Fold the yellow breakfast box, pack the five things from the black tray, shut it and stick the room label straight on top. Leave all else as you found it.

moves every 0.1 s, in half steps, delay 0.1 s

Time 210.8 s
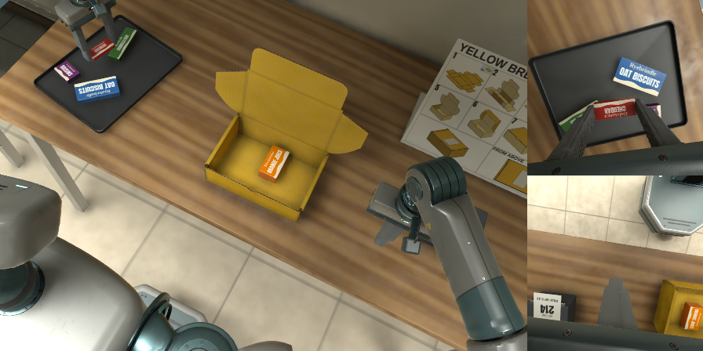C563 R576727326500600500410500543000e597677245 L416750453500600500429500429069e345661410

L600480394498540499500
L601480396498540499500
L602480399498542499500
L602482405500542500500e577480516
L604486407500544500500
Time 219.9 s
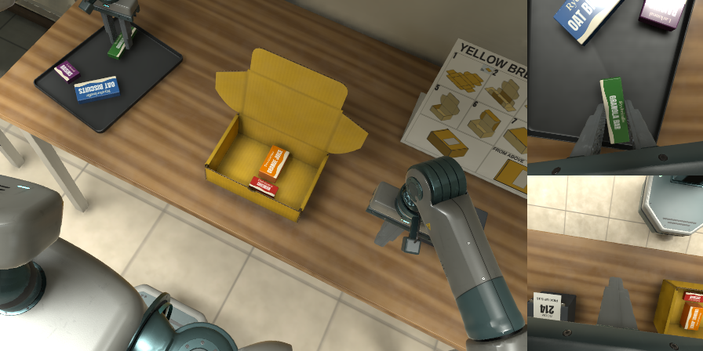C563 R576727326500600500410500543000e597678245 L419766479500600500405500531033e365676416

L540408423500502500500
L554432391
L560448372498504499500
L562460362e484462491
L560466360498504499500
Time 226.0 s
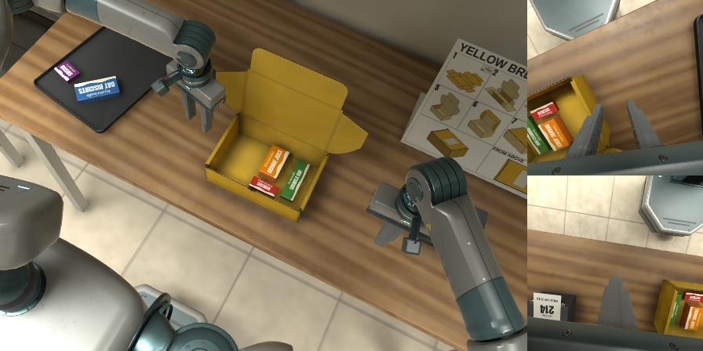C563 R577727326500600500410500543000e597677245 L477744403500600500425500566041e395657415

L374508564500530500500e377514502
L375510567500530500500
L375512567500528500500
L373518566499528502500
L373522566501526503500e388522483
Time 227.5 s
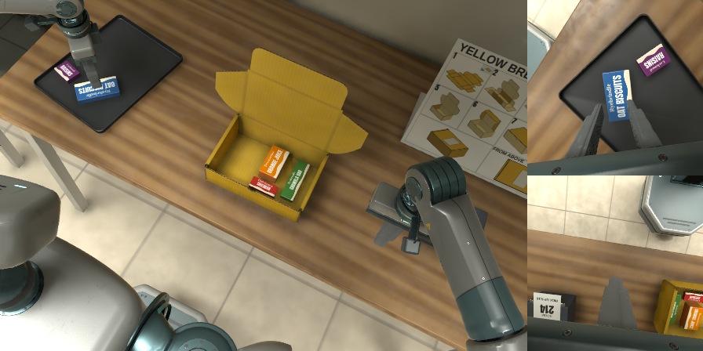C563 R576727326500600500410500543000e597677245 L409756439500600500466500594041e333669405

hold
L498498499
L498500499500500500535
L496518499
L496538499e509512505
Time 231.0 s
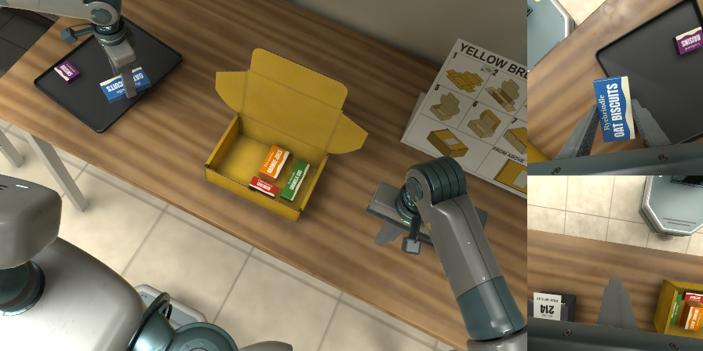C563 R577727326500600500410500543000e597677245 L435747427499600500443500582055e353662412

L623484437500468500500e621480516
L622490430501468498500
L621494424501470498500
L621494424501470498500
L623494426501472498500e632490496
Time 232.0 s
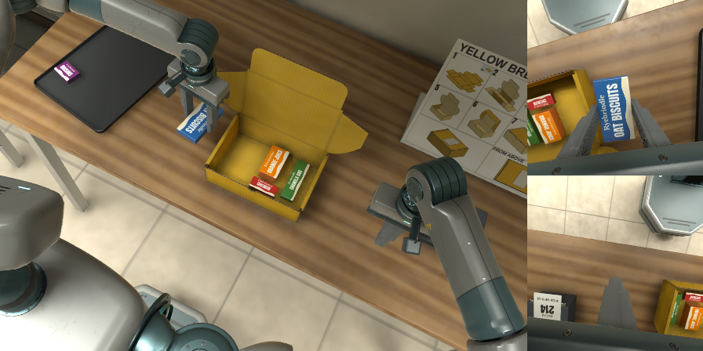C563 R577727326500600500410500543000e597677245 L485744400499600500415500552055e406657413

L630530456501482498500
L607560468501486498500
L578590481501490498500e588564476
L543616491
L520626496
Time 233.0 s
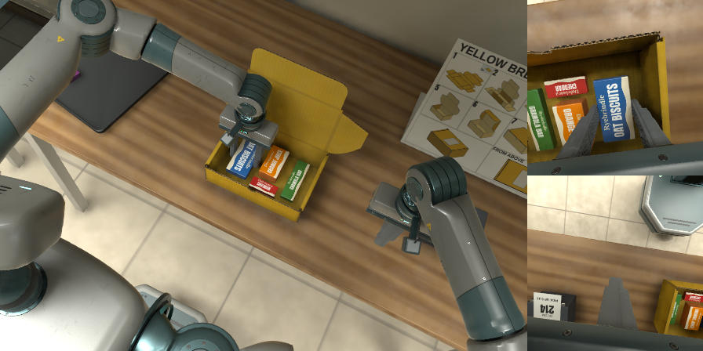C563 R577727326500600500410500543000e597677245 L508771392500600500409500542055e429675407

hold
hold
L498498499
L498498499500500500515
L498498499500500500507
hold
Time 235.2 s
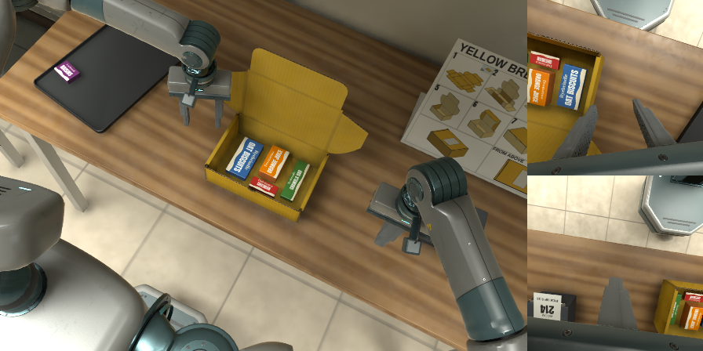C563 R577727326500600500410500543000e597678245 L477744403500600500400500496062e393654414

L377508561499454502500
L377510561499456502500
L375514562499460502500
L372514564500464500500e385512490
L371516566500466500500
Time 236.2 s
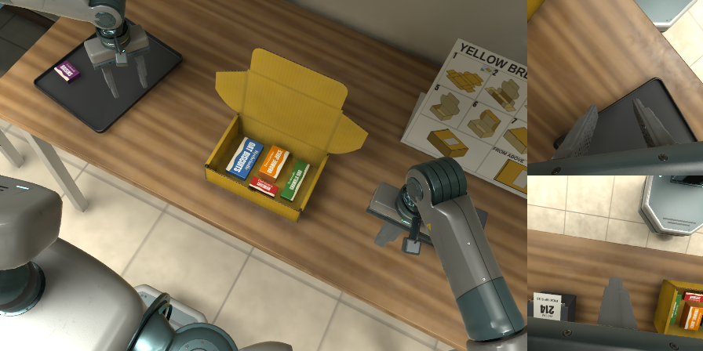C563 R577727326500600500410500543000e597677245 L430750429500600499414500449062e348658410

L370510565500476500500
L368512562500476500500e413518463
L366514564500476500500
L366518564502478501500
L367518566501478503500
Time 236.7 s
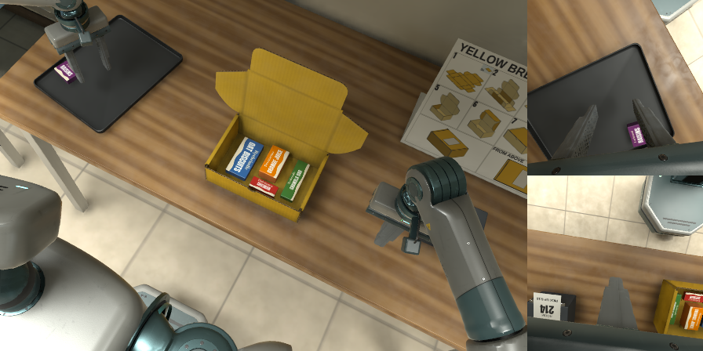C563 R576727326500600500410500543000e597677245 L406752442501600499423500436062e331662403

L378522565501478503500e452522474
L411534549
L448550530500490500500
L479566512
L492576504
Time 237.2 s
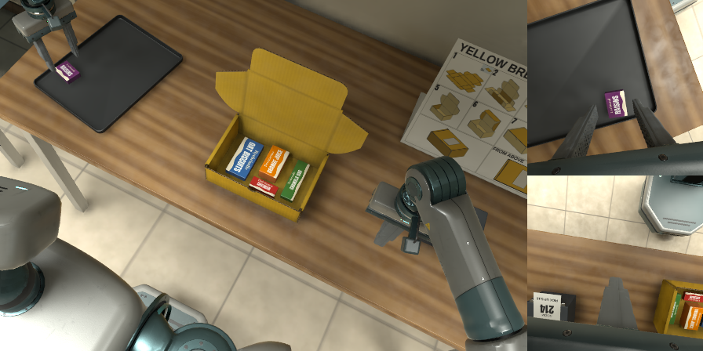C563 R576727326500600500410500543000e597678245 L387759452500600499431500428062e325667400

L497570501
L498560499502500501500e515520511
L501538498
L501520498
hold
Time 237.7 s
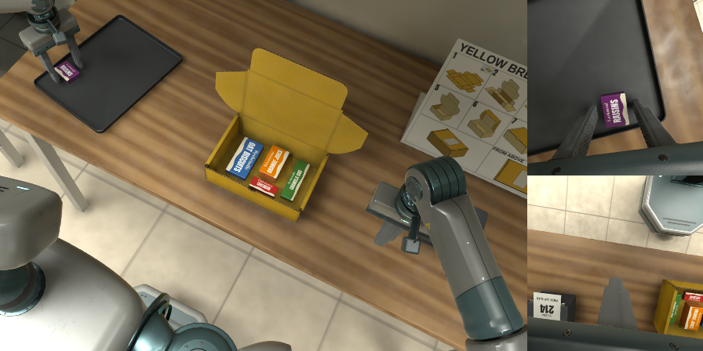C563 R576727326500600500410500543000e597678245 L387771452500600499431500427062e327671402

hold
hold
hold
L499498497500500500474
hold
hold
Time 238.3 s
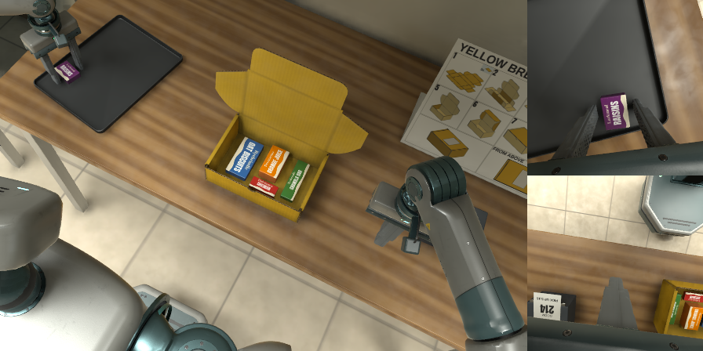C563 R576727326500600500410500543000e597678245 L387772452500600500431500427041e327671402

hold
L500498500
L500498500500500500493
L500498500500500500504
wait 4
L499486497
L499470497
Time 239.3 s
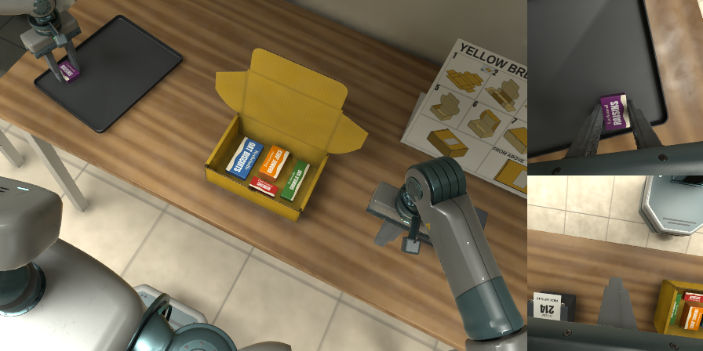C563 R576727326500600500410500543000e597678245 L387772452500600499431500427041e327671402

L502432494
L512402489500504500500
L542396474500512500500e506456500
L575410457500522500500
L605434444500530500500
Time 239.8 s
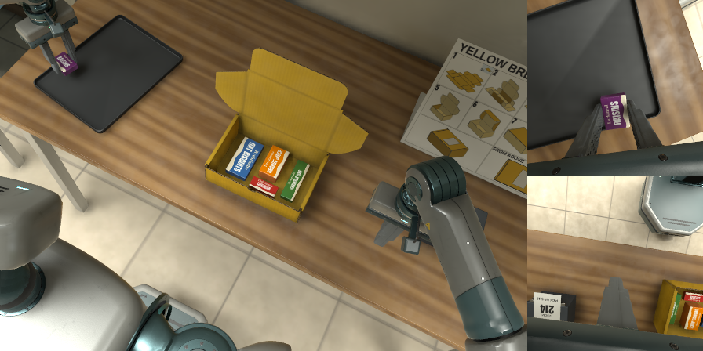C563 R576727326500600500410500543000e597677245 L390758450500600500429500430041e326665401

L620454436500534500500e565468532
L627466432498536499500
L630472429498538499500
L629476426498538499500e591474536
L630478422500538500500
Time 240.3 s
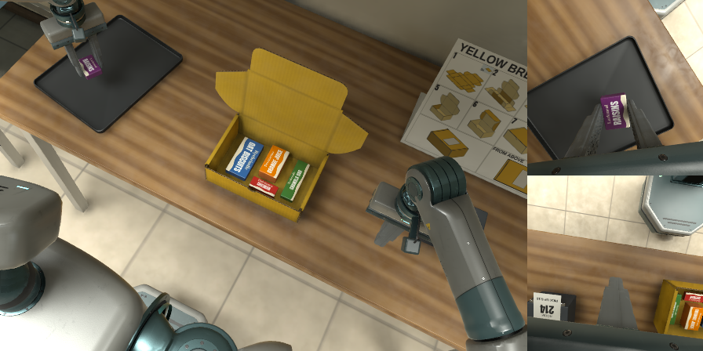C563 R577727326500600500410500543000e597677245 L411750440500600500416500445041e336661406

L632482423500538500500
L633484426501538498500
L635486428499540497500e619482530
L634486430499540497500
L637486429498542499500
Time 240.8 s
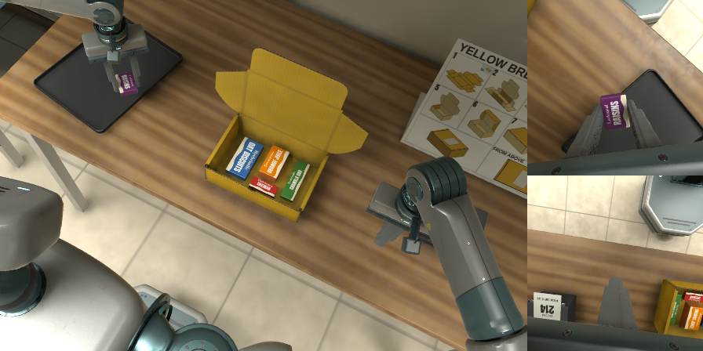C563 R577727326500600500410500543000e597678245 L439747424500600500404500471041e360655413

L635488428500542500500
L635492428500544500500e637496511
L635496428501546498500
L633498426499548497500
L632500425499548497500e637506492
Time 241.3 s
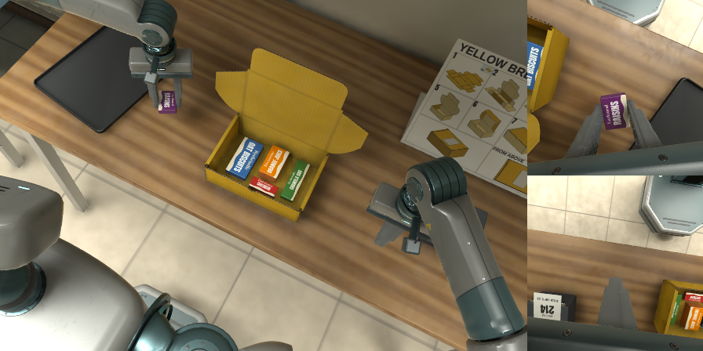C563 R577727326500600500410500543000e597678245 L465745411499600500400499499041e386654415

L632500429501546498500
L635500434501544498500
L635504439501540498500
L632512442501536498500e636524469
L622534449501532498500
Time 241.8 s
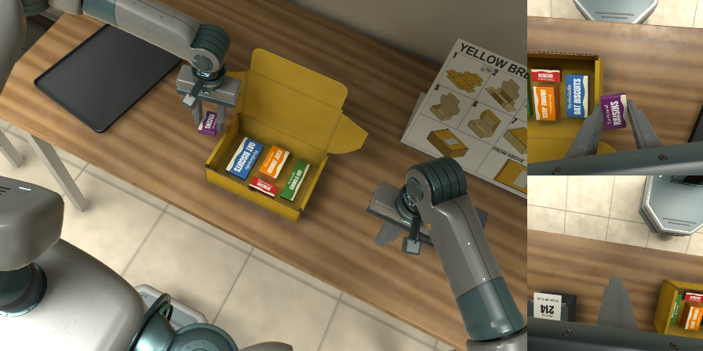C563 R577727326500600500410500543000e597678245 L491746398499600500404499529041e413657411

L608558457501526498500
L575594470501518498500
L544614483e557578485
L518606491
L504578495
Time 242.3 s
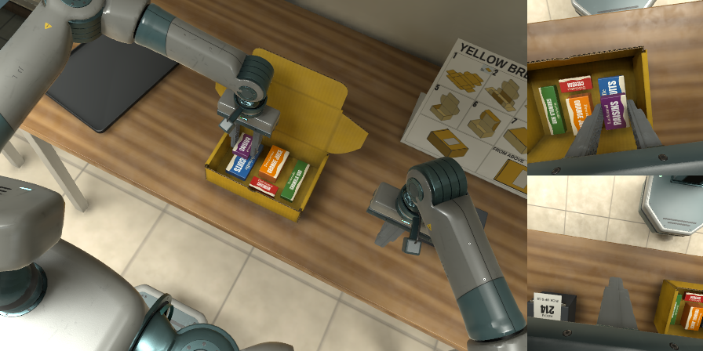C563 R577727326500600500410500543000e597678245 L508760392499600500409499542041e429668406

L499542497
hold
hold
L498504499
hold
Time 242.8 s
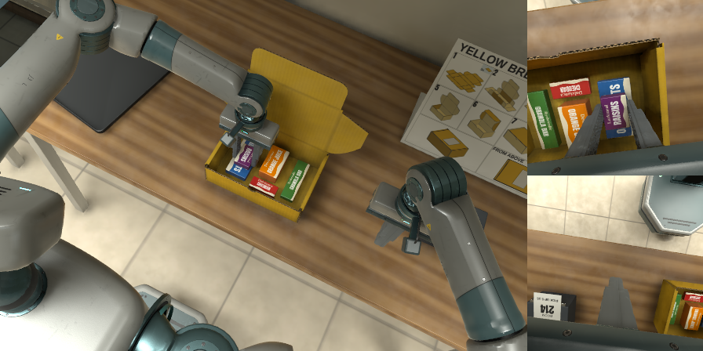C563 R577727326500600500410500543000e597678245 L509767391500600500409500542041e430671406

hold
L498504499500500500515
L498504499500500500512
hold
hold
L496488499
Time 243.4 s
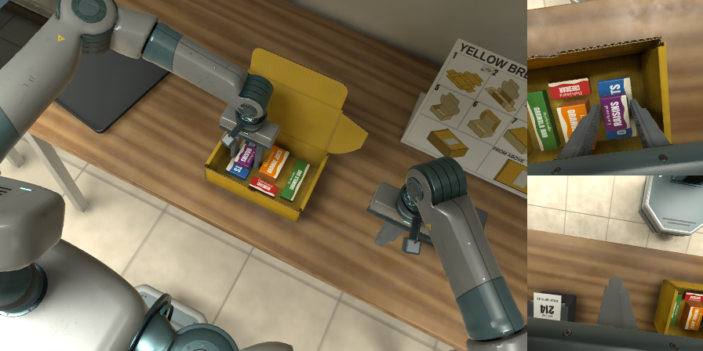C563 R577727326500600500410500543000e597678245 L509768391499600500409499542053e430672406

L494452498
L492410499
L484378503501504498500e476428503
L472368510500508500500
L446376516500518500500
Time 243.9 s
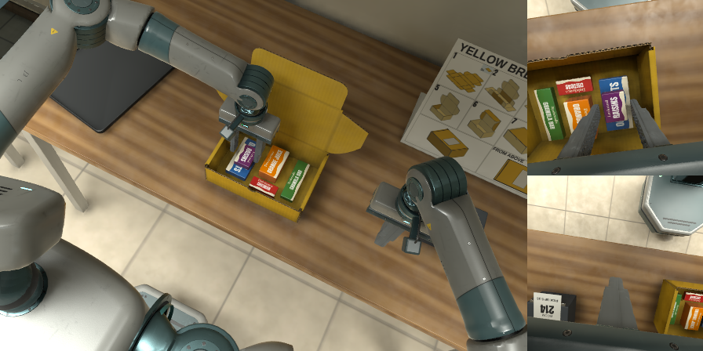C563 R577727326500600500410500543000e597678245 L508756392500600500410500543053e426662407

L422390525500528500500
L404408530498538499500e402448523
L393422537500544500500
L387438543499546502500
L385448549499548502500
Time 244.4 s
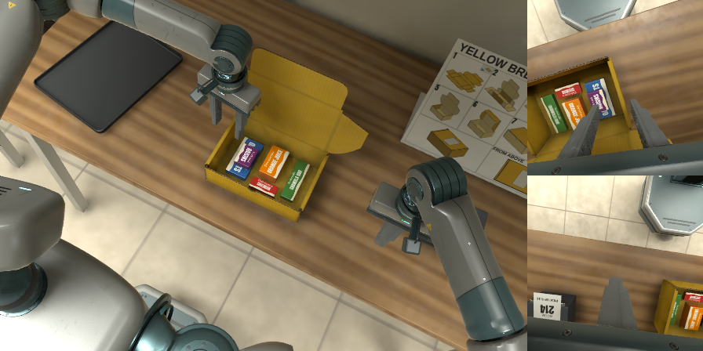C563 R577727326500600500410500543000e597678245 L493737397501600500421500561053e407652411

L387452556499548502500
L392452560499548502500e391488511
L398452562499548502500
L404454563499548502500
L413454568500550500500
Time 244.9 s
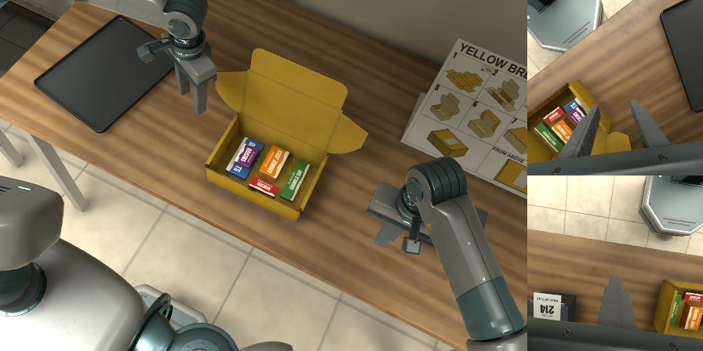C563 R577727326500600500410500543000e597678245 L472727408500600500444500583053e386650414

L422456573500550500500
L434454581499548496500e434502497
L446456590500548494500
L463458595500546487500
L480462601499544483500
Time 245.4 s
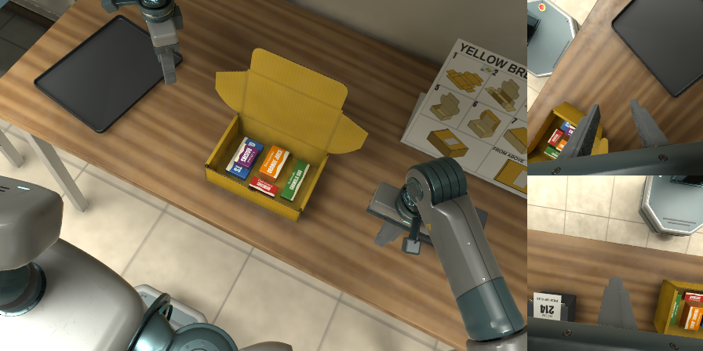C563 R577727326500600500410500543000e597678245 L459719424502600499473502596053e372651413

L497468606497542476500
L510472611496540473500e499530508
L522476612495536469500
L530480615494534467500
L537480613495534465500
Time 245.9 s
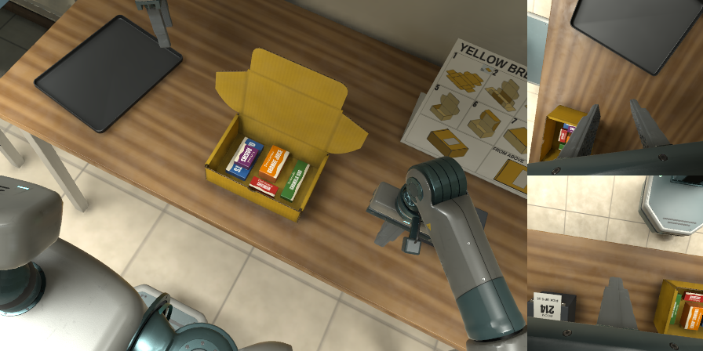C563 R577727326500600500410500543000e597677245 L461713444517598493501507600053e372656415

L537482607495532465500
L528488576498522474500
hold
L505496516
L501496504501502496500
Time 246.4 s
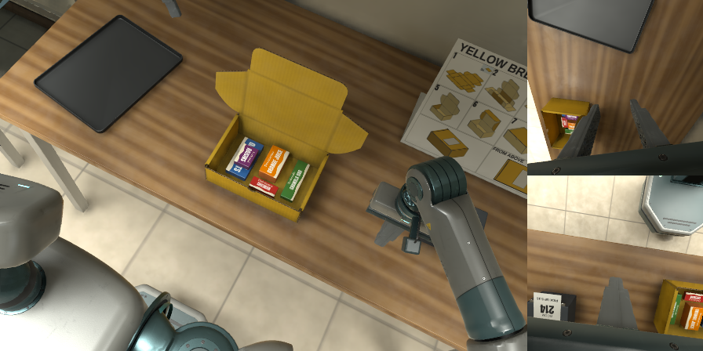C563 R577727326500600500410500543000e597677245 L466711461532593485518509598053e379662416

hold
hold
hold
hold
B495494500
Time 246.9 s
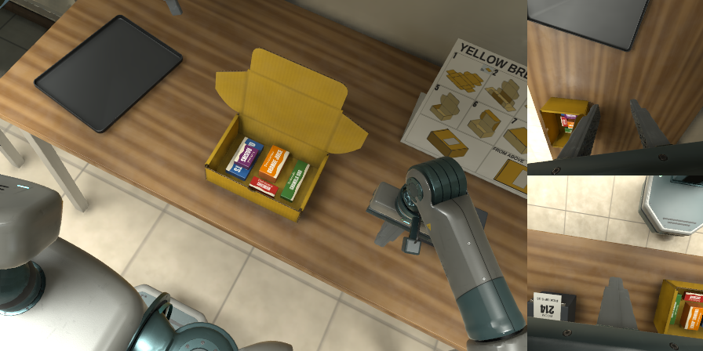C563 R577727326500600500410500543000e597677245 L467711461533593485519509598053e379662416

B486483500
B476471501
B469461500
B464455500
B462453500
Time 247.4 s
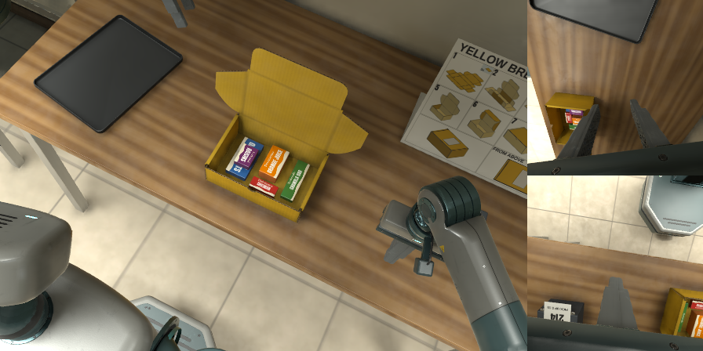C563 R582727314500600500410500543000e603677233 L472711449534593485519509598053e385662404

L500502500 B464456501
B468461500
B476470500
B485481500
hold
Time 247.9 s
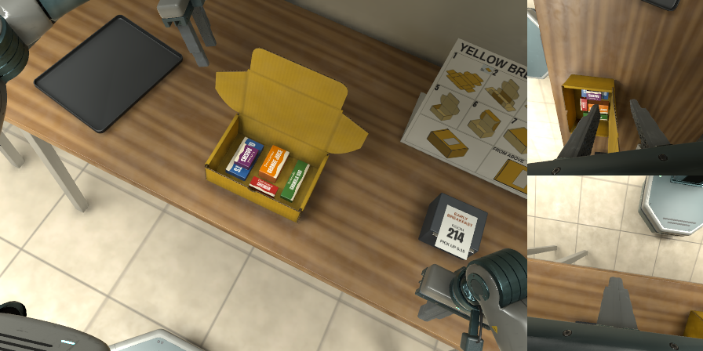C563 R595727287500600500410500543000e616677207 L485710422533593486519508598053e398662377

hold
hold
hold
hold
hold
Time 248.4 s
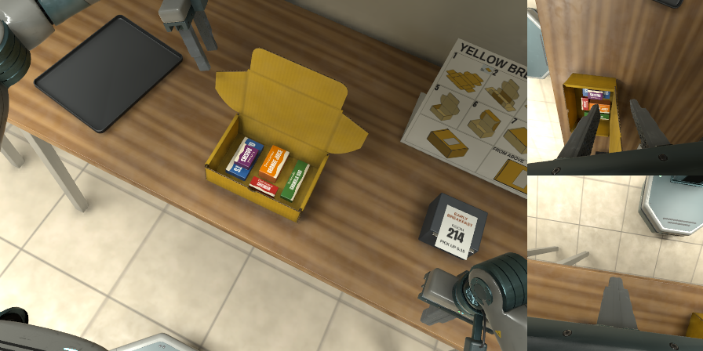C563 R595727288500600500410500543000e616677206 L485711422533593485519509598053e398662377

hold
hold
hold
hold
R492498499501500503500
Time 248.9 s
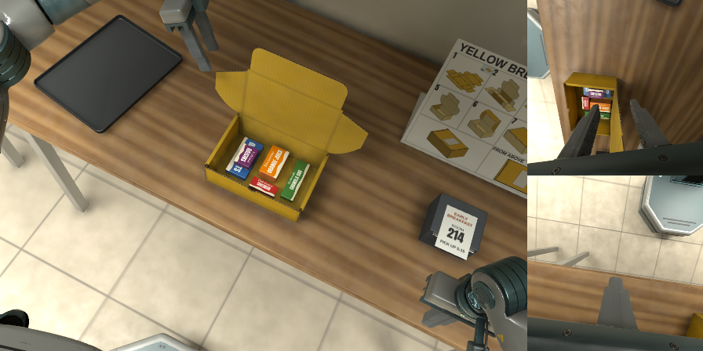C563 R595727287500600500410500543000e616677206 L485711422533593485519509598053e398662377

R484498503503502505500
R476498509503502509500
R463500515506504515500
R453498523508506520500
R441498527509508524500
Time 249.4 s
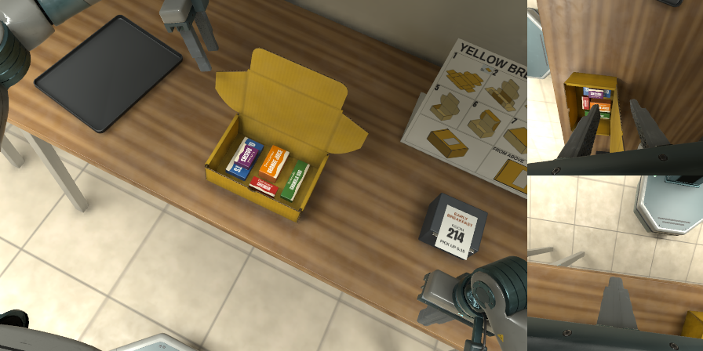C563 R592727289495600502410494544000e616678207 L485711422533593485519509598053e398662377

R431494532510510528500
R419490535512512533500e503500509
R411484541512514540500
R402476544512516546500
R394466550513520550500e503502511
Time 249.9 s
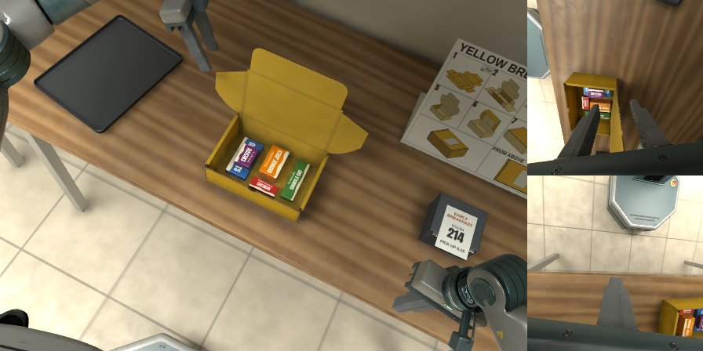C563 R578726296475596510417473549000e616678208 L486711422533593485519509598053e398662377

R388456554511524556500
R385444557510528560500
R383430561506530565500e501504515 Le510502501
R386416566504534571500
R393400570501538576500
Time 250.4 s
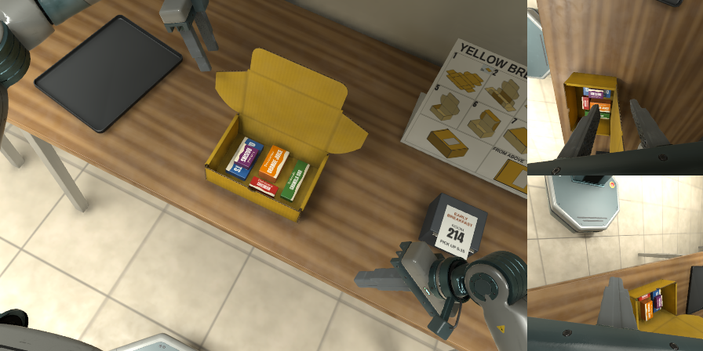C563 R557717306444580523442443558000e617679210 L485711422533593485519509598053e398662377

R404388576497542581500e502504513
R417376580493546586500
R436368588488550589500
R456364595484552594500e501508515
R482362601479556596500
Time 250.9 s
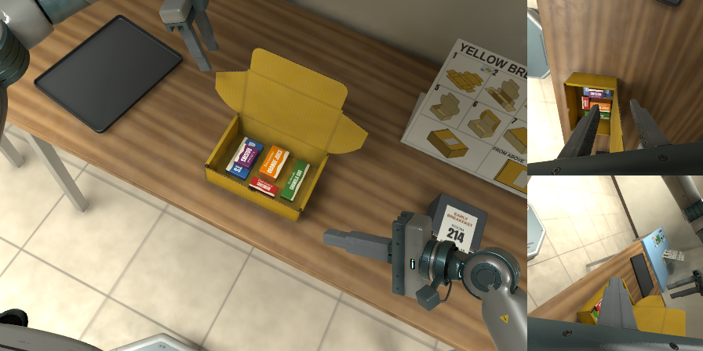C563 R541696322420544541496429570000e617680213 L485711422533593485519509598053e398661377

R509366608472558598500
R536376610467560601500e501508517
R562388615465560602500
R587404614461562601500
R608424613460562598500e501504517
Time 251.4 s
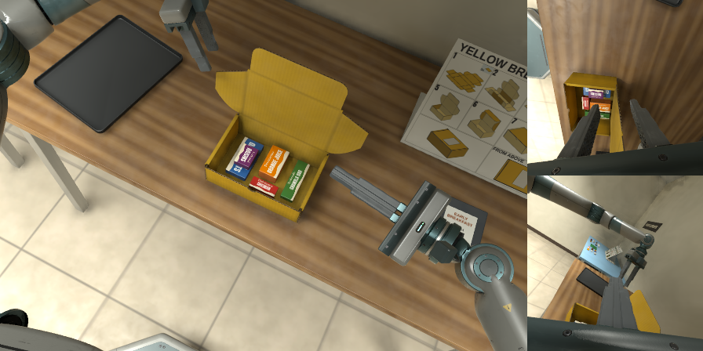C563 R545672342426502567561462569000e617681216 L485711422533593485519509598053e398662377

R625444606458562598500
R637466597456564595500
R645490585455564593500
R649514572454564590500e501500517
R646540556450564589500
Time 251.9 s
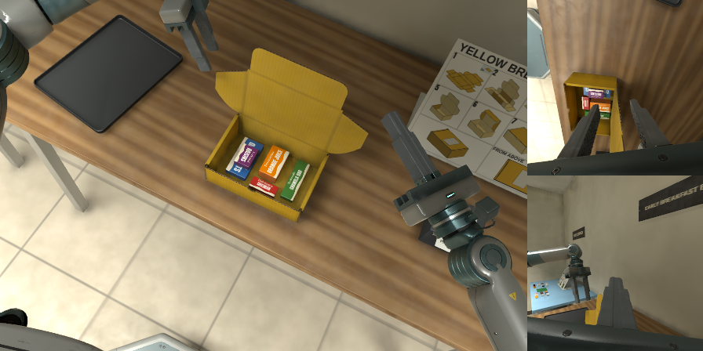C563 R566663360458489590587522543000e617680217 L485711422533593485519509598053e398661377

R639568539447562586500
R628592520444562583500e500498519 L499496497
R613612501442560580500
R597628481439560577500
R577638462438558574500
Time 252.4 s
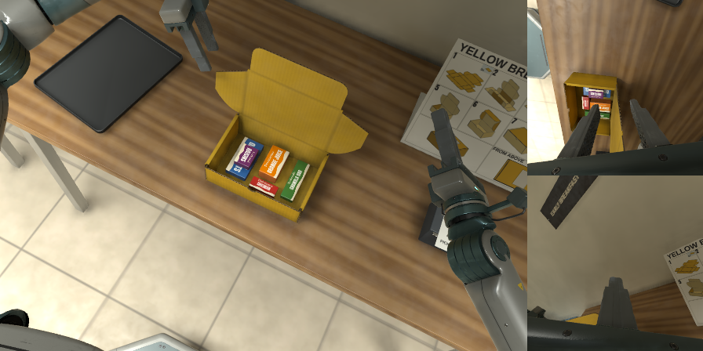C563 R595678368502513599562577488000e617679220 L485711422533593485519509598053e398662377

R558644443435556569500
R537644424435554565500
R520638408432550560500
R504630396432548556500
R493616386431544551500
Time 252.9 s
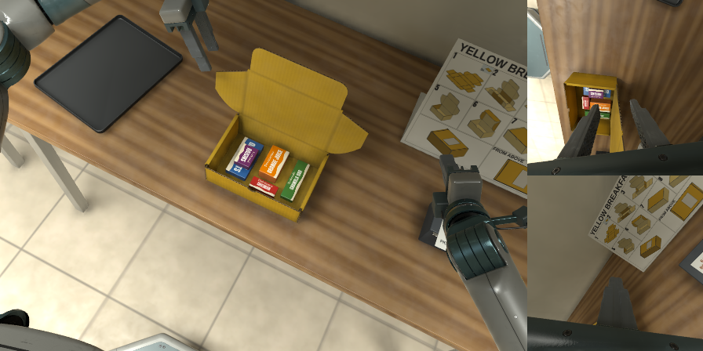C563 R605705356519557580511579440000e617678222 L486711422533593485519509598053e398662377

R483596383432540547500
R478568388435536544500
R475540403440530543500
R475512421448524542500
R474490439455518540500
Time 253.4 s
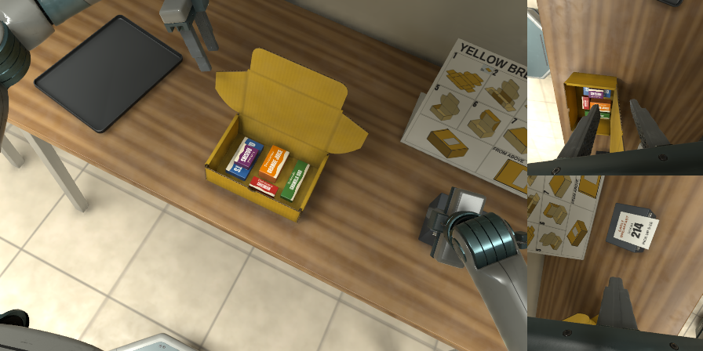C563 R602721337513587548475550417000e617676224 L486711422533593485519509598053e398662377

R472474451464512539500
R471462461469508538500
R469456467474506536500e496476532
R469452473476504534500
R468448475481502532500
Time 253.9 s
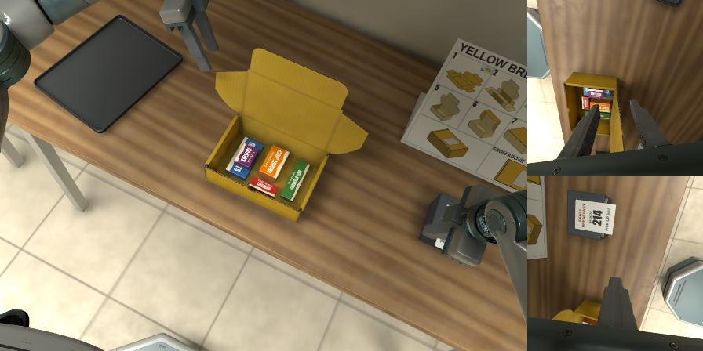C563 R597716327490597523458517411000e616671230 L486711422533593485519509598053e398662377

R469448477484500530500
R471450480487498527500e496480520
R472452483488498523500
R476456484489498520500
R479460487492498518500
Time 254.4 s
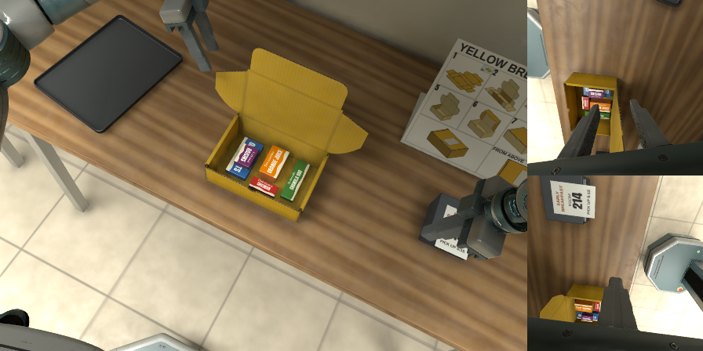C563 R592707323472595513456500410000e616668233 L486711422533593485519509598053e398662377

R483466488493498515500
R486472491496498513500
R490478492
R493486496498500506500
hold
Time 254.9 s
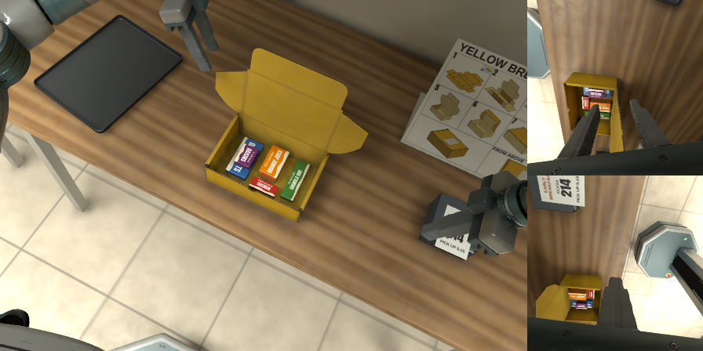C563 R589701321463593509458492410000e616667234 L486711422533593485519509598053e398662377

hold
R496496499
hold
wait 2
R490506537500500500536e493494540 L496498499500500500483
R482512576
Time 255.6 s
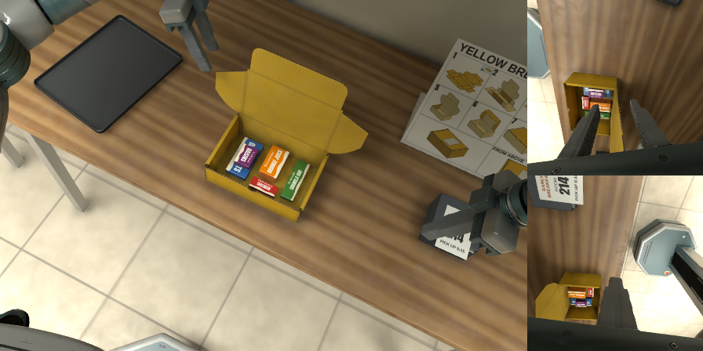C563 R589701322462592509458492410006e615667235 L486711422533593485519509598051e398662377

R477520608
R475522622502500501500
R476522625502500501500
R478520625e457498621
R476522625502500501500
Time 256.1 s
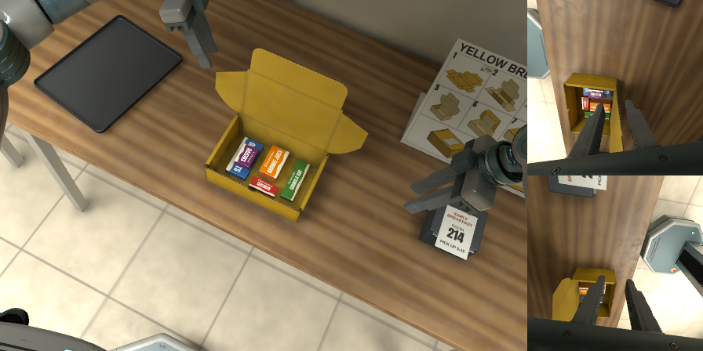C563 R585705344461592509458491410036e610666256 L485711422533593485519509598036e398662377

R476524625
R474526626504500501500
R474528626 L499502497
R471528623 L503520499499500496500
R468530618e412504621 L507542498500498494500
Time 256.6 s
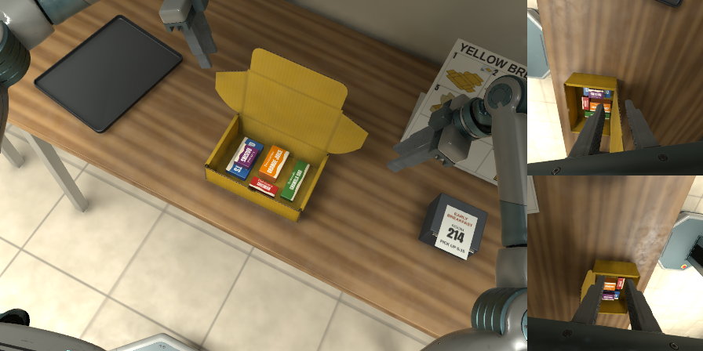C563 R581710368460591509459491409036e599667279 L486711422534593485519509598036e398662377

R464542604502502501500 L512560495500498494500
R459558588 L520568492500500494500
R456580559 L525570489
R453596535 L529570488
R458592520 L529568488
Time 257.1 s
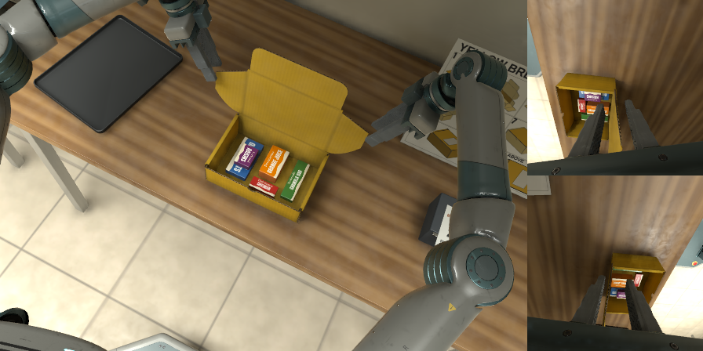C563 R573722385459591509458491410036e587672294 L489724421537592485519508598036e397670378

R467578512e492544512 L525560487
R477548507 L516542490
R487526502
L501510496
L501502496
